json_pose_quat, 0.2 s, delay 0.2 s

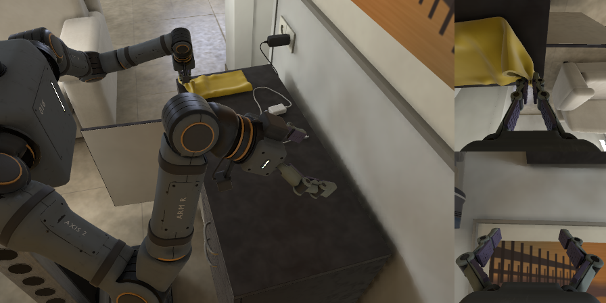R 598 -298 1265, 85 0 -53, -1 100 -1, 106. L 448 498 916, 1 38 -92, -100 2 -1, 7. Camera 388 -619 1671, 13 67 -73, 98 -21 -1
{"right": {"position": [0.598, -0.298, 1.265], "rotation": [0.485, -0.004, 0.875, -0.001], "gripper": 0.106}, "left": {"position": [0.448, 0.498, 0.916], "rotation": [0.142, -0.688, 0.699, 0.135], "gripper": 0.007}}

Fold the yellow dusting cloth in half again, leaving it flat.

{"left": {"position": [0.444, 0.497, 0.915], "rotation": [0.188, -0.671, 0.704, 0.133], "gripper": 0.004}}
